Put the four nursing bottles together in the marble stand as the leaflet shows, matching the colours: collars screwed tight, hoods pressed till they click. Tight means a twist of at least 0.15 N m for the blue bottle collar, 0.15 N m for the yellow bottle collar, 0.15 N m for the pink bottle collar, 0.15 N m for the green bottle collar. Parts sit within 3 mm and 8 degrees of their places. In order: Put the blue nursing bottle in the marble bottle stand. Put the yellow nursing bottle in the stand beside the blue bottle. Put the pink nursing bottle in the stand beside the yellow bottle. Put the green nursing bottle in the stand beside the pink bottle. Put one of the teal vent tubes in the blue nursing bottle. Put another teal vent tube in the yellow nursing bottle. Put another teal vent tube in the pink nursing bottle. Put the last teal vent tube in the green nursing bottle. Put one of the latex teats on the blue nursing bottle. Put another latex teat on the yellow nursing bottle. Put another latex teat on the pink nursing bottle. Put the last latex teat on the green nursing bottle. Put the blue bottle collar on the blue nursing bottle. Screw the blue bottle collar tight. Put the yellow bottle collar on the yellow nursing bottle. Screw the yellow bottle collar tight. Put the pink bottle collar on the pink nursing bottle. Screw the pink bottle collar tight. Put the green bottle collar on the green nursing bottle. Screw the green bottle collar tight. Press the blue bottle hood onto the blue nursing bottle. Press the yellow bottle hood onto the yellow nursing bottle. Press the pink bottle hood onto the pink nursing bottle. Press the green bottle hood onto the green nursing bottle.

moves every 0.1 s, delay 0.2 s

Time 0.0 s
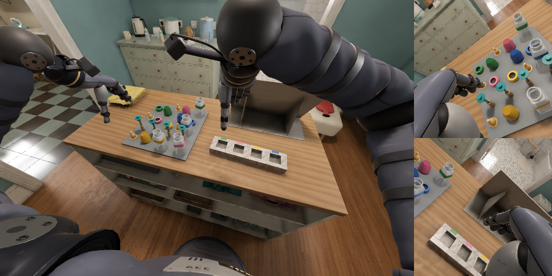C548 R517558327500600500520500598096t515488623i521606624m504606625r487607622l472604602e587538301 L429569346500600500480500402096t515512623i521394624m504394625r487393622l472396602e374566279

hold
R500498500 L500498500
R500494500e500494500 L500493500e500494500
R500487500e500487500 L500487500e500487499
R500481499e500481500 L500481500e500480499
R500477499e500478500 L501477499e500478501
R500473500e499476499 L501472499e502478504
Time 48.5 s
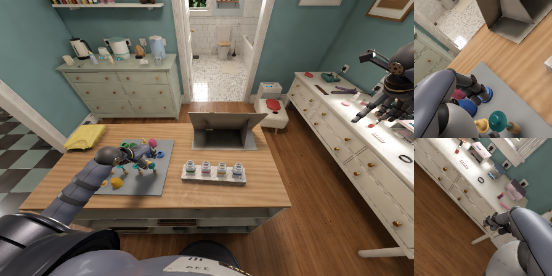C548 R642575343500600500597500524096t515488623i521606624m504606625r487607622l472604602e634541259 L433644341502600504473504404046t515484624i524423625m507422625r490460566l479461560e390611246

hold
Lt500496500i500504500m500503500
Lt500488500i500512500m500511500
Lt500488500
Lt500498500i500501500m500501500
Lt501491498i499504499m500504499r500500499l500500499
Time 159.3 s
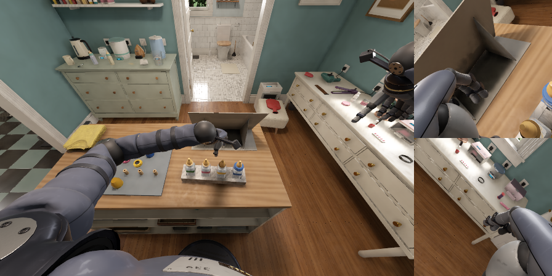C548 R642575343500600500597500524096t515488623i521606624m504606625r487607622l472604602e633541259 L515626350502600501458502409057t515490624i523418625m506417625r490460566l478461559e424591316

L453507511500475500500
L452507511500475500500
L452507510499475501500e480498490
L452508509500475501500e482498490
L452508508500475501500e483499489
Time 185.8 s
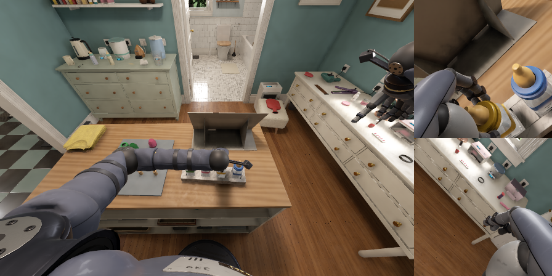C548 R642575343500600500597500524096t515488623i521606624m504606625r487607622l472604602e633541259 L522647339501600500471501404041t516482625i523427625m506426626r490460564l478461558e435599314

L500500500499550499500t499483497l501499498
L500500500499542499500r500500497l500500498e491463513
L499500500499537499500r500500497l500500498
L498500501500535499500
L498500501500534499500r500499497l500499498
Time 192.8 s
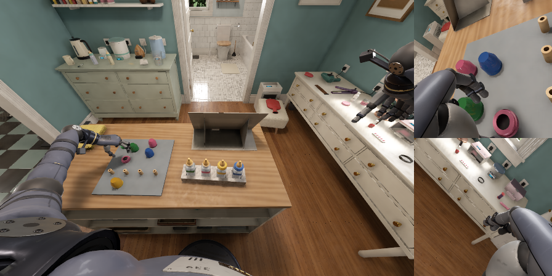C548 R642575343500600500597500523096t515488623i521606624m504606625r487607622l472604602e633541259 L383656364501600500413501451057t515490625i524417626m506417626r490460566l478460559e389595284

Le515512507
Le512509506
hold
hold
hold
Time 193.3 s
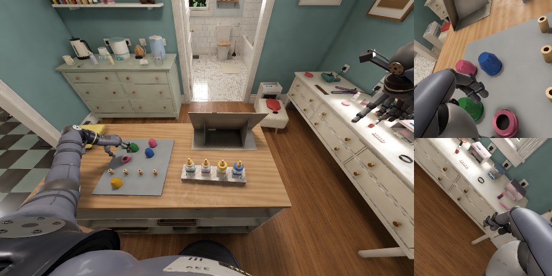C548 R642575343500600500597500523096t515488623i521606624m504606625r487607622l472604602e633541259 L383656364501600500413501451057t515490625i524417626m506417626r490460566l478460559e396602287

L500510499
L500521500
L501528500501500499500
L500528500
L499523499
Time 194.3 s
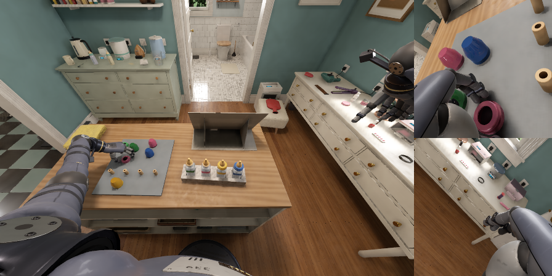C548 R642575343500600500597500524096t515488623i521606624m504606625r487607622l472604602e633541259 L383670364501600501413502452057t515490625i524417626m506417626r490460566l478460559e400601292

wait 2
Lt499495500i500505500m500506500
hold
Li500505500
Lt500496500i500505500m500506500
Lt500496500i500506500m500506500
Lt500496500i500506500m500506500
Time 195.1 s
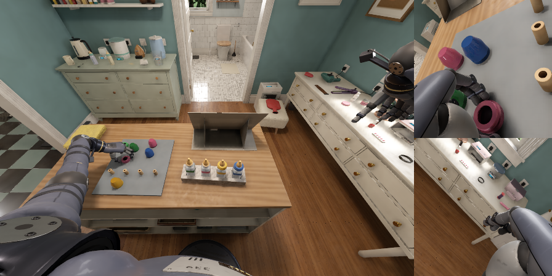C548 R642575343500600500597500523096t515488623i521606624m504606625r487607622l472604602e633541259 L383670364501600501413501451050t515487625i524422626m506423626r490460566l478460559e400601292

Lt500495500i500506500m500506500
Lt500499500i500503500m500501500
Lt500495499m500503498
Lt501490499i499503499m500504498r500499498l501500498
Lt501486498i499505499m500506498r500500497
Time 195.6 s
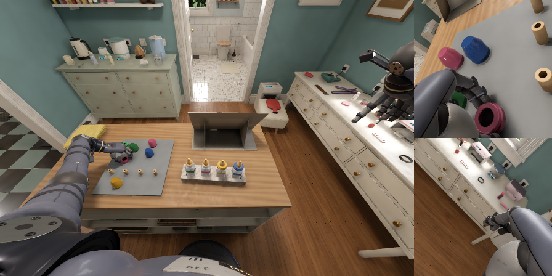C548 R642575343500600500597500524096t515488623i521606624m504606625r487607622l472604602e633541259 L383670364501600501413501452043t515486625i524428626m506429626r490460566l478460559e400601292

Ll501500497
Lt501486498i500506499m500506499r500500497
L501494500500499500500r500500497l500500498
L503482500500496500500l500500498
L511473500500493500500m500507498r500500497l500500498
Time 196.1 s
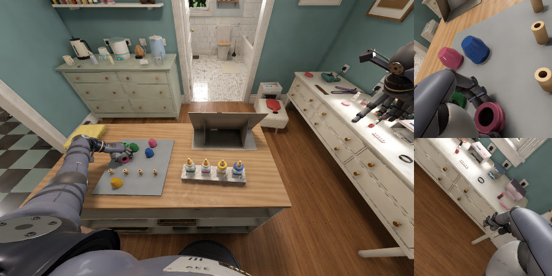C548 R642575343500600500597500524096t515488623i521606624m504606625r487607622l472604602e633541259 L383670364501600501413501451041t515485624i524429626m506429626r490460562l479460556e400601292

L523471498500490500500
L534472496500488499500r500499497l500499498
L544473494500485499500
L554475493500482500500e517527468
L560476491500481500500r499499498l500499498e523527473
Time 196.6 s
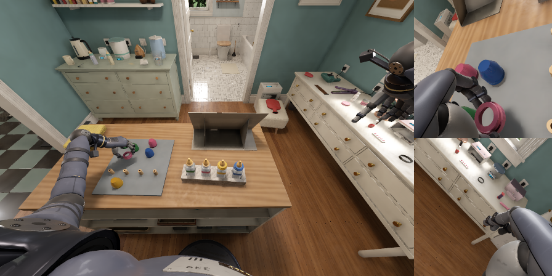C548 R642575343500600500597500523096t515488623i521606624m504606625r487607622l472604602e634541259 L394657363501600501422501437041t515485624i524429626m507429626r490460558l479460553e399610279

L562476490500480499500e525524479
L563477490500480499500e528521485
L563478490500480499500i499507499r500498499e532519491
L563479489500481500500e535517496
L563480489500481500500e539516500
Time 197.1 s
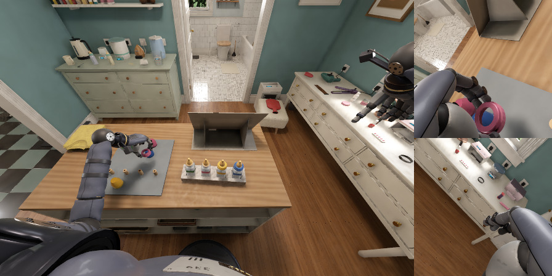C548 R642575343500600499597500523096t515488623i521606624m504606625r487607622l472604602e633541259 L427644358500600501449501414041t515485624i524429626m507429626r490458556l478459551e411624265

L563480488500480499500
L564481488500480499500
L564482487500480500500e533504513
L563482486500481500500e516497523
L563485486499481500500e511492532
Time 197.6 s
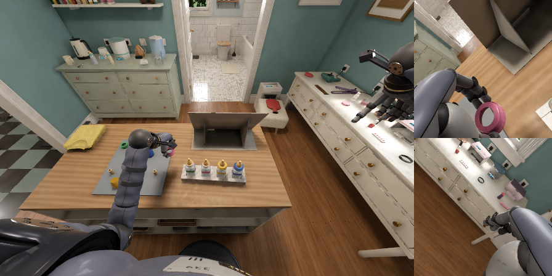C548 R642576343500600500597500523096t515488623i521606624m504606625r487607622l472604602e633541259 L464633351500600502487502401041t515485624i524429626m507429626r490457556l478459551e435632267

L562489485499480500500e518489537
L558495485500482500500e531492528
L553500486500484500500e541497513
L538509489499488499500e533500500
L521518494499493499500
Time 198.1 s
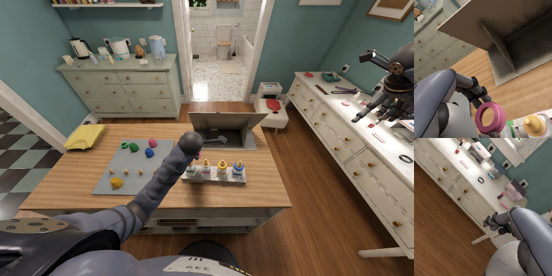C548 R642575343500600499597500524096t515488623i521606624m504606625r487607622l472604602e634541259 L493628344499600502519502402041t515485624i524429626m507429626r490457556l478459551e444628280

L507525497
L500526499
L498518500500500500500
hold
L501500500
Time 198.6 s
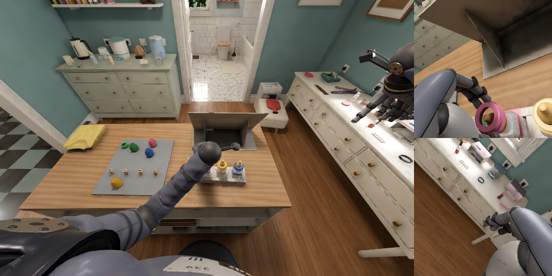C548 R642575343500600500597500524096t515488623i521606624m504606625r487607622l472604602e634541259 L502638341500600501528501404041t515485624i524429626m507429626r490457556l478459551e452630277

hold
L500500500
L499502500
L499504499
L499505499
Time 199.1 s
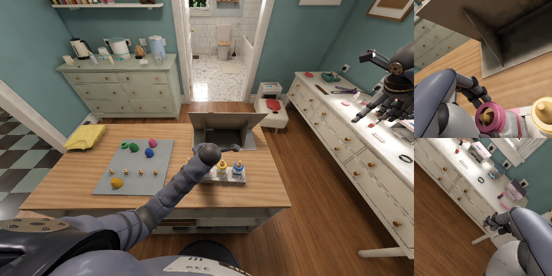C548 R642576343500600500597500524096t515488623i521606624m504606625r487607622l472604602e633541259 L502639341499600501528501404041t515485624i524429626m507429626r490457556l478459551e451630276

L499505499
L499505499
L499506499
L500506500
L500505500
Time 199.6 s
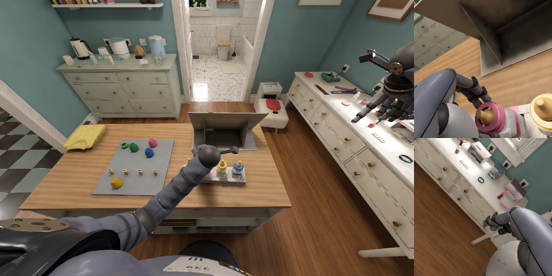C548 R642576343500600500597500524096t515488623i521606624m504606625r487607622l472604602e633541259 L501642341499600501528501404041t515485624i524429626m507429626r490457556l478459551e450631274

L500505500
L500505500
L500503500
hold
hold
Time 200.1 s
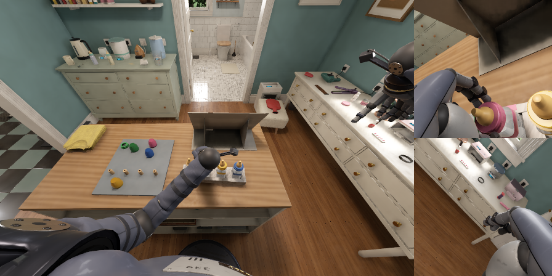C548 R642576343500600500597500524096t515488623i521606624m504606625r487607622l472604602e633541259 L501644341499600501528501404041t515485624i524429626m506430626r490457556l478459551e450631273

L501501500500519500500e475497506
L501500501500539500500e453493512
L500500500500547500500
L500501500500547499500
L501501499500547499500
L501500499499548500500
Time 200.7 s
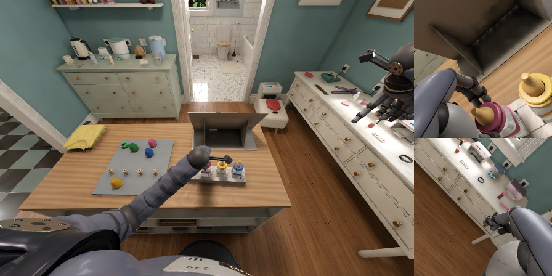C548 R642575343500600500597500524096t515488623i521606624m504606625r487607622l472604602e634541259 L502644341500600502475501403041t515485624i524429626m506430626r490457556l478459551e431627278

L501500499499548500500
L500501499499548499500
L500501499499548499500
L500501499500547499500
L500501499500547499500
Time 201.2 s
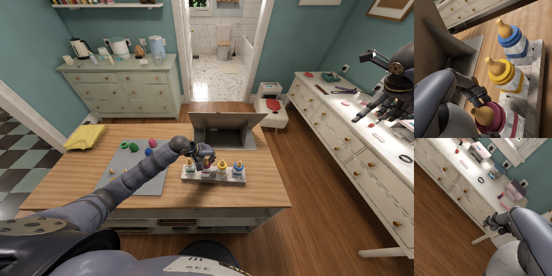C548 R642575343500600500597500524096t515488623i521606624m504606625r487607622l472604602e633541259 L502644341500600501414501449041t515485624i524429626m506430626r490457556l478459551e416617288

L499501499499544499500
L500500499499529499500
hold
hold
hold
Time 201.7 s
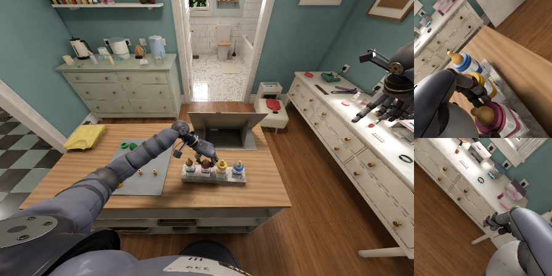C548 R642576343500600500597500523096t515488623i521606624m504606625r487607622l472604602e633541259 L502644340502600500403502522041t515485624i524429626m506430626r490457556l478459551e418608300

L500500500500500501500t500494499i499504499m500503499
L501500501500501501500t500501500i500501500m500501500
Lt500501500i500498500m500498500
L500500501500498500500t500502500i500497500m500497500
L499501500500481500500t500503500i500495500m500495500
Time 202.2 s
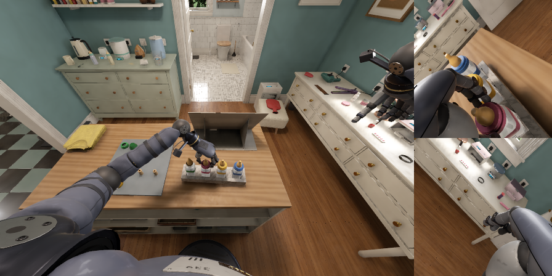C548 R642575343500600500597500523096t515488623i521606624m504606625r487607622l472604602e633541259 L503644340501600500403501525042t515486624i524429626m506430626r490457556l478459551e419608301

L499501500500463500500t500507500i500490500m500490500r500501502l500501501
L499500499500455500500t500505500r500504503l501503503e487515473
L499500499501453500500t500501500r500501505l501502505
L500501499501452499500t500496500i500499500r500501504
L501501500501452499500r500498505
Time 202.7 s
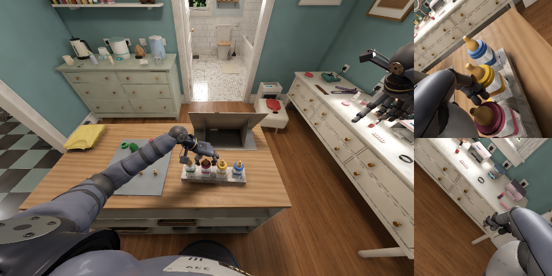C548 R642575343500600499597500524096t515488623i521606624m504606625r487607622l472604602e634541259 L502645340501600500402501481058t515492624i524419626m506420626r490458557l478460552e415612294

L500501500500453500500r500501505l500499503
L500500501500453501500
L499500501500452501500r500501503l500500502
L499501500500452501500l500500501
L500501499500452501500
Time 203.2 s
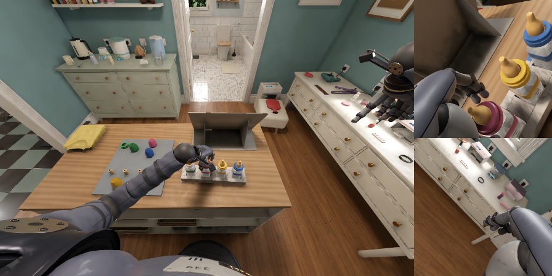C548 R642576343500600499597500523096t515488623i521606624m504606625r487607622l472604602e633541259 L502645341501600501452501412055t515489624i524418626m506418626r490460565l479460558e424624281

L500501499500456501500l500500501
L500501499500472501500
hold
L500500500500498501500
L499500500500500501500
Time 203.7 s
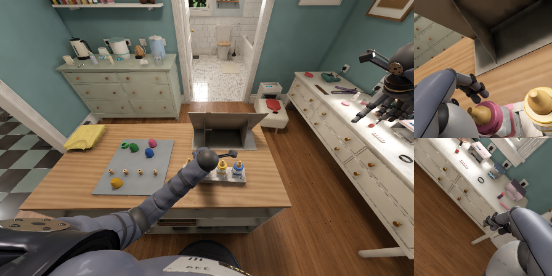C548 R642576343500600500597500523096t515488623i521606624m504606625r487607622l472604602e633541259 L501646341501600501527501404055t515488624i524418626m506418626r490460566l478460559e446631275

hold
hold
hold
Lt500495500i499505500m500505500
hold
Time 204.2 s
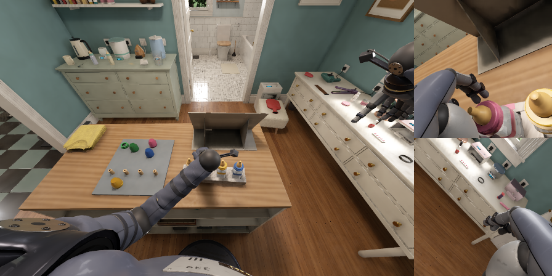C548 R642576343500600500597500524096t515488623i521606624m504606625r487607622l472604602e633541259 L502646341500600501528502404055t515488624i524418626m506418626r490460566l478460559e447631275

Lt500495500i500505500m500506500
Lt500496500i500506500m500506500
Lt500496500i500507500m500506500
Lt500501500i500507500m500506500
L500500500500510500500t500496499i500503499m500502499
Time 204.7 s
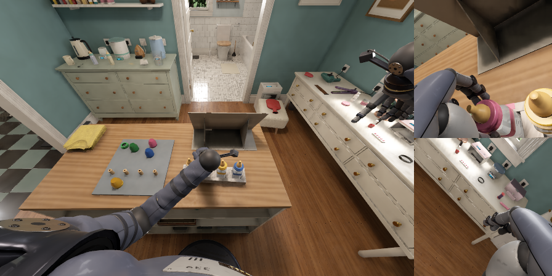C548 R642576343500600500597500524096t515488623i521606624m504606625r487607622l472604602e633541259 L502646341499600501528501404045t515484624i524424626m506424626r490460566l478460559e447631275

L500500500500529500500t500488498i499504498m500503498r500500498l501500498
L499500500500542500500t501480497i499506498m500505498r500500497
L498500500500547499500t501480497i499508499m500507498l501500497
L499499500500548499500i499510499m500508498r500500497
L500499500500547499500i499510498r500500497l500500498
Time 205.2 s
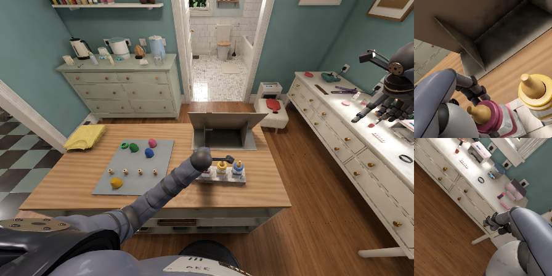C548 R642576343500600500597500524096t515488623i521606624m504606625r487607622l472604602e633541259 L502646341499600501493501400041t515483624i524427625m506427625r490460565l479460558e436629276

L500500500500547499500t500483497i499511498l500500498
L500500500500548500500r500500497l500500498
L500500500500548500500
L499500500499547499500i499510498r500500497l500499498
L499500500499547499500
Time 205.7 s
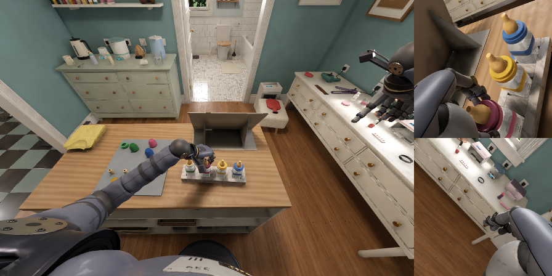C548 R642576343500600500597500524096t515488623i521606624m504606625r487607622l472604602e633541259 L502646340500600501418501442040t515482624i524427626m507427625r490460561l479460555e416617286

L499500500499547500500
L500500500499537500500r500499498l500499498
L500500500499519499500
hold
Lr499498499
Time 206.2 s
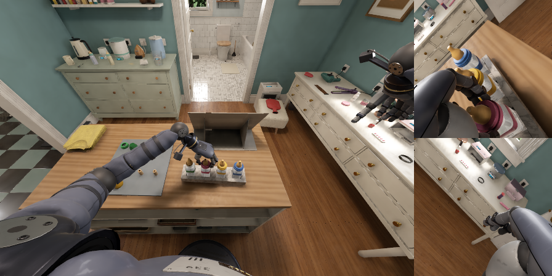C548 R642576343500600500597500523096t515488623i521606624m504606625r487607622l472604602e633541259 L502646340501600500402501519040t515482624i524427626m507427625r490460558l478459552e417607300

hold
hold
Lt501487498i499507499m500506499
L500500500500501501500t500495500i500503500m500502500
Lt500501500i500499500m500499500r500501500
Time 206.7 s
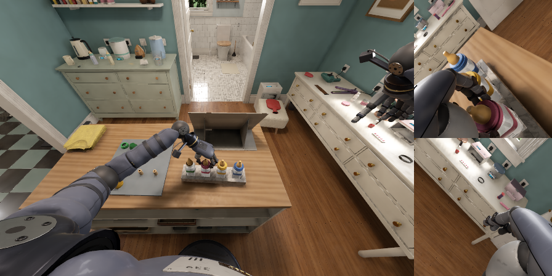C548 R642576343500600500597500523096t515488623i521606624m504606625r487607622l472604602e633541259 L502646340502600499403502524040t515482624i524427626m507427625r490458556l478458551e417607301

L500500500500498500500t500502500i500498500m500498500
L500500500500481500500t500503500i500497500m500497500
L499500500500463500500t500504500i500496500m500496500e484511478
L499500499501455500500t500505500i500493500m500493500r500500503l500501504
L500499499501453500500t500503500r500501503l500501503
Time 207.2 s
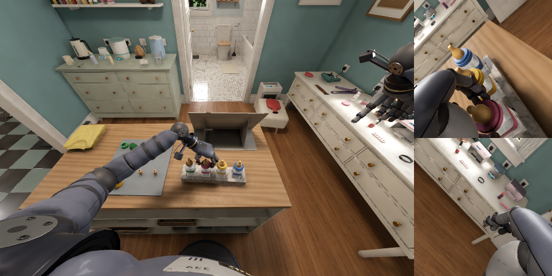C548 R642576343500600499597500524096t515488623i521606624m504606625r487607622l472604602e633541259 L502646340501600499400501506046t515485625i524424626m507424626r490458556l478458551e416608299

L501499500501453500500i500497500r500501507l501502506e505521475
L502500500500452499500l500500503
L501500500500452500500l500500503
L500499501501452501500t500499500r500500502l500500502
L500499500501452501500r500500502
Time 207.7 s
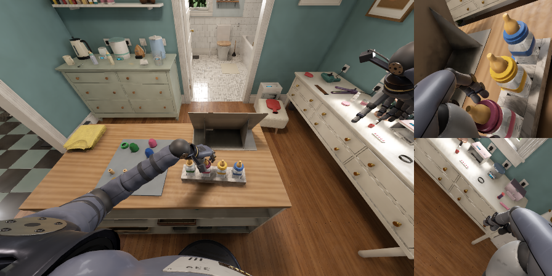C548 R642575343500600500597500524096t515488623i521606624m504606625r487607622l472604602e633541259 L502646340501600500431501427056t515489625i524418626m507418626r490460563l478460557e416617286

L500500500500452500500r500500502
L501500500500453501500r500500502l501500501
L501500500500456501500
L501500499500472501500
Ll500501501
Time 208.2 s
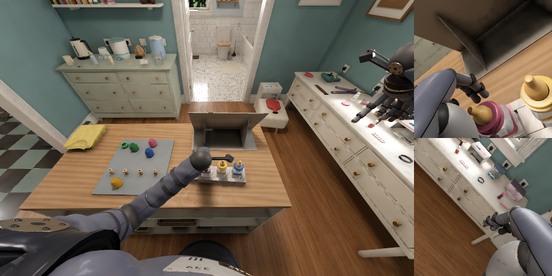C548 R642575343500600500597500523096t515488623i521606624m504606625r487607622l472604602e633541259 L502646341501600502511501401055t515488625i524418626m507418626r490460566l479460559e438629277

L500500499500498501500
hold
hold
L500500500t500496500i499504500m500505500
Lt500495500i499505500
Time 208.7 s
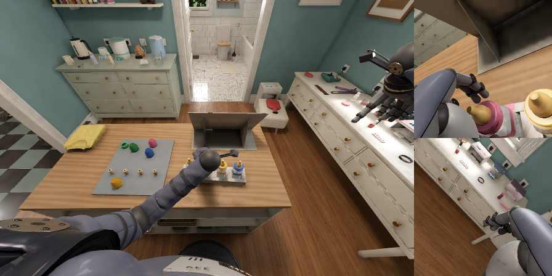C548 R642575343500600500597500524096t515488623i521606624m504606625r487607622l472604602e634541259 L502646341500600502529502404055t515488625i524418626m507418626r490460566l478461560e447630276

Lm500506500
Lt500496500i500506500m500506500
Lt500496500i500507500m500506500
Lt500500499m500506500
L500500500500503500500t500497499i500502499m500502499
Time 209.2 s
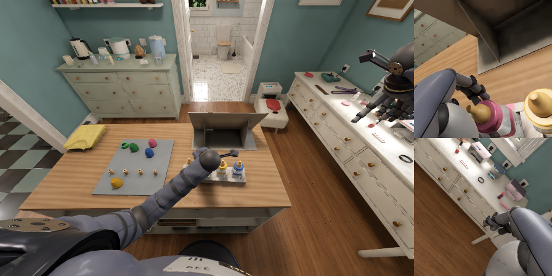C548 R642576343500600500597500524096t515488623i521606624m504606625r487607622l472604602e633541259 L502646341500600502528502404044t515484625i523425626m507425626r490460566l478461560e446630276

L500500500500520500500t501489498i500504498m500503498r500500498l501499498e477497504
L501500500500537500500t501481497i499506498m499505497r500500497
L499500500500546500500t501480497i499508499m499507498l501500497
L499500500500548500500i499509499m500508498r500500497l501500497
L500500499500548499500t501483497r500500497
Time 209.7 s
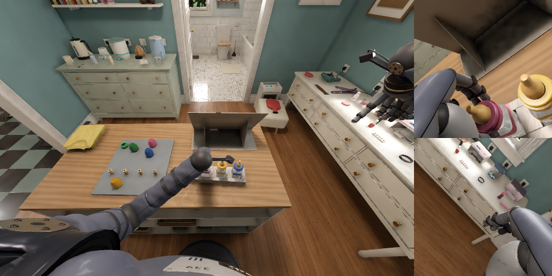C548 R642575343500600500597500524096t515488623i521606624m504606625r487607622l472604602e633541259 L502646341500600501484501401041t515482624i523426625m506427625r490460564l479461558e432628278

L500500500500547499500i499510498r500500497l500500498
L500500500499547499500r500500497l500500498
L500500500499547500500
L499500500500548499500t500483497r500499497l500499498
L499500500500548499500
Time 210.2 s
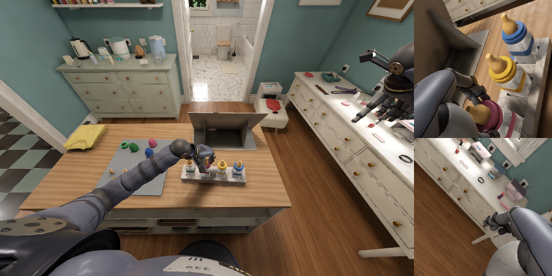C548 R642575343500600500597500524096t515488623i521606624m504606625r487607622l472604602e633541259 L502646340500600501419501442041t516482624i524426625m507427625r490460560l479461554e416618286

L499500500499547499500
L500500500499544500500r500499498l500499498
L500500501500528499500
L500500500500511499500
Lr499499499l500499499
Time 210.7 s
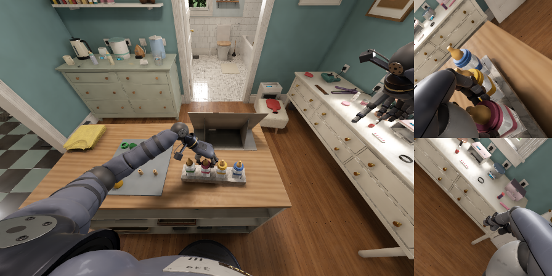C548 R642575343500600500597500523096t515488623i521606624m504606625r487607622l472604602e633541259 L502646340501600500402501520041t515482624i524427625m507427625r490459557l478459552e415606300

L499500500
hold
Lt501491499i500505499m500505499
L501500500500501501500t500499500i500501500m500501500r501500500
Lt500501500i500499500m500499500
